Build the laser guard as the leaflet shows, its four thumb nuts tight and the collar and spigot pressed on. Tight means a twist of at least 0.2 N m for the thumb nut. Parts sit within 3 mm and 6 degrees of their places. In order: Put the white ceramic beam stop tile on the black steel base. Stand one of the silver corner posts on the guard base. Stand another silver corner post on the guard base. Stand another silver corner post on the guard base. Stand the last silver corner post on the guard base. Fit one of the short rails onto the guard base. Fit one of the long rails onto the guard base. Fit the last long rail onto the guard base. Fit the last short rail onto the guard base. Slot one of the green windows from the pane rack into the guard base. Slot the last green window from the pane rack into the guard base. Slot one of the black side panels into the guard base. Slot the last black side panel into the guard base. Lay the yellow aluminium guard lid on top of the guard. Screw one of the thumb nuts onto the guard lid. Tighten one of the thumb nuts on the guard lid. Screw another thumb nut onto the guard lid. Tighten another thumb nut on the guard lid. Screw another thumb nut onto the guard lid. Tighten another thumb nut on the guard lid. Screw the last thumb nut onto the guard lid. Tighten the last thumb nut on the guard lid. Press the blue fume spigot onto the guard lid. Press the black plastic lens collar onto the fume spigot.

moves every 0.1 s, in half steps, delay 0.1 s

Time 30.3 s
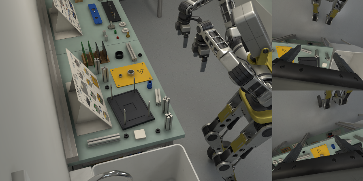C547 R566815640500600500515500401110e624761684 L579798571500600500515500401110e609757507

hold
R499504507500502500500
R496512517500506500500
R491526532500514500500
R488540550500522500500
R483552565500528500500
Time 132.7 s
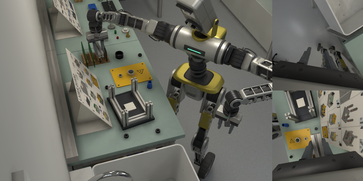C547 R450815614508598481408500461029e479800676 L604836494500600500417500556044e674775511

R539504474500462500500
R539504474500462500500
R539506474500462500500
R538506472500462500500
R538504472500462500500
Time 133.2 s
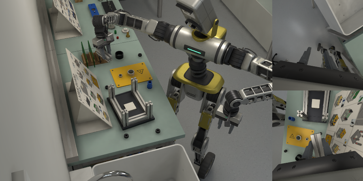C547 R461817606514598485427500431029e477798674 L604836494500600500417500556044e674775511

R539504474500462500500
R539506474500462500500
R537506474500462500500
R537508474499462498500
R537508474499462498500
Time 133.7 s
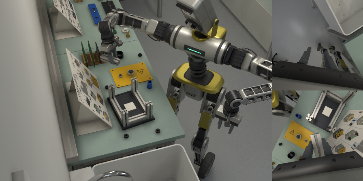C547 R471819599518598491456500410029e473793670 L604836494500600500417500556044e674775511

R537510474500462500500
R535514475500462500500
R535518475500462500500
R532520477500462500500
R529526480500462500500
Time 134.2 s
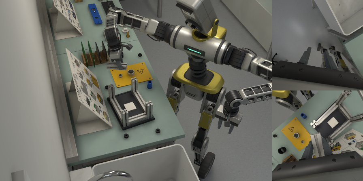C547 R480823592521598498491500400029e470787664 L604836494500600500417500556044e674775511

R526530483500462500500
R522536485500462500500
R517540489498464501500
R510540494498464501500e495486483
R506538498500468500500e496486484
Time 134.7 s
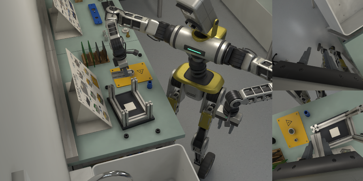C547 R486832588520598505525500403029e467782658 L604837494500600500417500556044e674775511

R502534499500478500500
R500530500500488500500
R500516500
R500504500
hold
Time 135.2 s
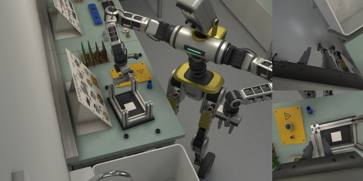C547 R487840588519598508539500408029e466780655 L604836494500600500417500556044e674775511

hold
R500508500
R500516500498502501500
R500522500
R500528500e500494494
R500546500e498490490
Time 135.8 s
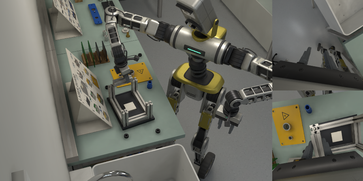C547 R487843588519598508538500408029e466781655 L604836494500600500417500556044e674775511

R500562500e497488482
R500574500e494486474
R500576500e493482466
R500572500e493484460
R500560500e494486457
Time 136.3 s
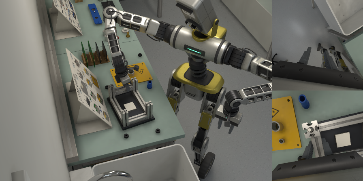C547 R487862588519598508539500408029e465777649 L604837494500600500417500556044e674775511

R500542500e496486467
R500524500e499490475
R500510500
hold
hold
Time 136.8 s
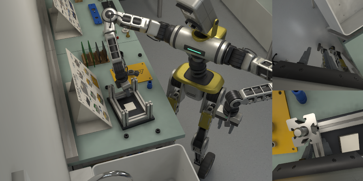C547 R487870588519598507538500408029e464774641 L604836494500600500417500556044e674775511

R500498500
R500500500500500500514
hold
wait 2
R500496500
R500482500
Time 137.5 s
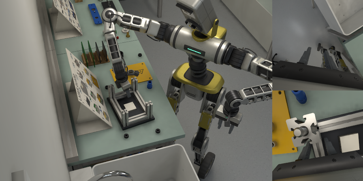C547 R487870588519598507539500408043e464774641 L604836494500600500417500556044e674775511

R500464500
R499440503501510502500
R492420507499520503497
R480414519499530503500
R468424534500536504500
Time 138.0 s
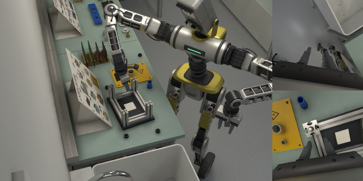C547 R486855589518598505529499404040e466773651 L604837494500600500417500556044e674775511

R461444543501534504500
R458462547501532504500e534646558
R451474554501534504497e541616544
R442480566504538505500e544578540
R436482571504540505500e542544539
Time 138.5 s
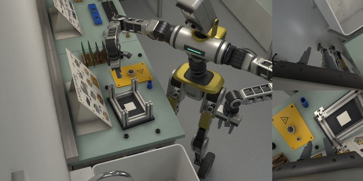C547 R474843601516599498498499400037e475804670 L604837494500600501417500556044e674775511

R434486572502540506500e538516541
R435486574502540506496e535502540
R435486574504540505500e528496532
R434486572504538505500e522498523
R434486572504538505500e519494520
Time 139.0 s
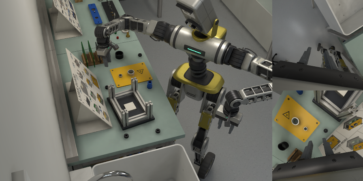C547 R458838620511599495463499407033e485810680 L604837494500600500417500556044e674775511

R434484572504540505496e515492516
R435486574504540505500e508494510
R435486574504540505500
R434486572506540504500
R434488572506540504496
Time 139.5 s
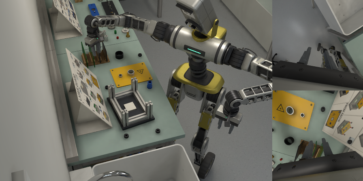C547 R441834639505600494432500426029e488809684 L604837494500600500417500556044e674775511

R433490574506540504500
R435500574506540504500
R438516570506540504500
R447540560506538504497
R461562543506536504500
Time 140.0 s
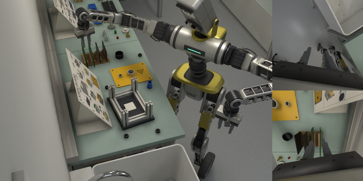C547 R424835657502600497410500455022e486807682 L604836494500600500417500556044e674775511

R477566524506530504500e509502507
R489554511503518503500
R497534503501508502500
R501514502
hold
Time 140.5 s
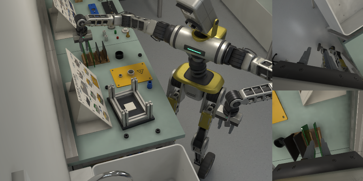C547 R420848662500600500404500473022e487808683 L604837494500600500417500556044e674775511

hold
R500514500502500499500
R501528502
R501544502
R500552500
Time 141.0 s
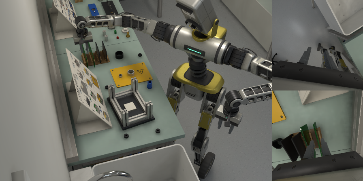C547 R420852662500600501404500473022e488808683 L604837494500600500417500556044e674775511

R500546500
R500530500
R500514500
hold
hold
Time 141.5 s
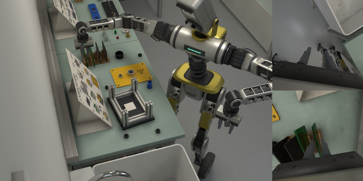C547 R420861662500600501404500473022e489810684 L604836494500600500417500556044e674775511

R498500501500500500477
hold
hold
hold
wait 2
R502482499
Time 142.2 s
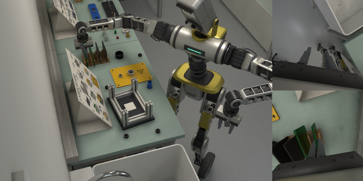C547 R420861662500600500404500473004e489810684 L604836494500600500417500556044e674775511

R502462499
R501434497
R501412493
R512404476502498499500
R523408454502496499500
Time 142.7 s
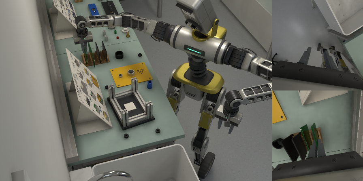C547 R421845661500600500404500473004e487807683 L604836494500600500417500556044e674775511

R535426432
R542444416500498500500
R547460408
R547468403499496498500e481480486
R549476403e478476483
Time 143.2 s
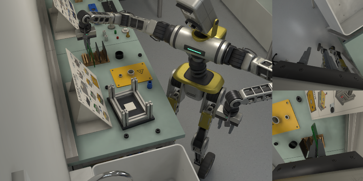C547 R429830643499600501404500471004e484805680 L604836494500600500417500556044e674775511

R550478400e474472478
R550480400497498499500e473470474
R550480400497496499500
R550480400
R552480397500498500500
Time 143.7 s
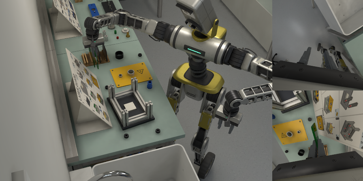C547 R443824617500600501405500468004e477797674 L604836494500600500417500556044e674775511

R550480398500496500500
R550480400
R550480400499498498500
R550480400499498498500e479426426
R550480398497498499500
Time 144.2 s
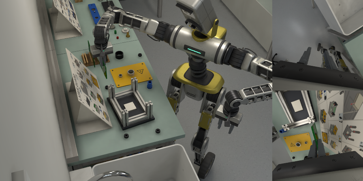C547 R456818591499600502406500465004e468782659 L604836494500600500417500556044e674775511

R550480398497498499500
R552484399e500430409
R550490398498498501500e508434406
R549502401498498501500e511452405
R546520406e510474408
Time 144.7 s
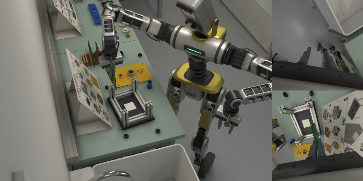C547 R469814565500600501407500463004e467763636 L604836494500600500417500556044e674775511

R535544426497498499500
R523562450
R510560477499498498500
R503546492e503498486
R499524498e505490496
